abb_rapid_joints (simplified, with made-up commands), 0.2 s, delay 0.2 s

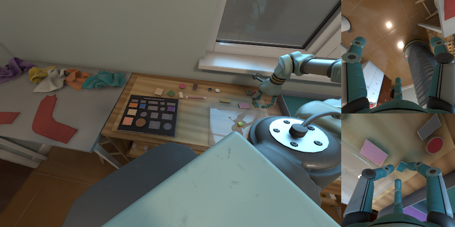R joints 71 103 -100 84 -103 72 -103, 210 -701 48, 1 -1 -100, -48 -88 1, 38, tips 0 -19 147, 27 16 147, -27 16 147. L joints 130 70 -111 86 -131 138 -83, 425 510 343, -1 0 -100, 70 -71 0, 142, tips 0 82 147, 71 -41 147, -71 -41 147. Torso joints 355. Base. Head -34 54. Camera 84 -41 599, 48 -32 -81, -56 -83 0
T_ROB_R: MoveAbsJ [71.3,103.1,-100.3,83.9,-102.7,72.5,-103.0], v10, fine, tool0;
T_ROB_R: g_MoveTo 38.4;
T_ROB_R: Set_thumb [0.0,-18.7,147.4];
T_ROB_R: Set_index [27.2,16.1,146.9];
T_ROB_R: Set_middle [-27.2,15.6,147.0];
T_ROB_L: MoveAbsJ [130.4,69.9,-111.3,85.6,-130.5,138.4,-83.1], v10, fine, tool0;
T_ROB_L: g_MoveTo 142.1;
T_ROB_L: Set_thumb [0.0,82.0,146.6];
T_ROB_L: Set_index [71.1,-41.0,146.5];
T_ROB_L: Set_middle [-71.1,-41.0,146.5];
Set_torso [354.7];
Set_base [0.0,0.0,0.0];
Set_head [-33.8,54.2];

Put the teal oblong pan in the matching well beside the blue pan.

T_ROB_R: MoveAbsJ [71.2,101.4,-101.6,81.5,-100.7,71.6,-104.0], v50, fine, tool0;
T_ROB_R: g_MoveTo 38.1;
T_ROB_R: Set_thumb [0.0,-16.8,147.0];
T_ROB_R: Set_index [27.5,16.5,146.8];
T_ROB_R: Set_middle [-27.7,15.5,146.9];
Set_base [-0.1,-0.1,0.0];
